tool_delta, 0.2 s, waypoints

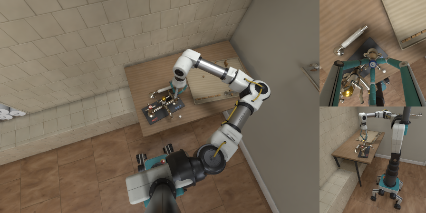R 109 901 440, 1 100 0, 70 0 -71, 24, tips 0 -19 199, 16 9 200, -16 9 199. Base. Camera 1814, 0 93 36, 100 0 0

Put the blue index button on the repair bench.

R500500500500500500476t500512496i484491494m516491494 B500500500
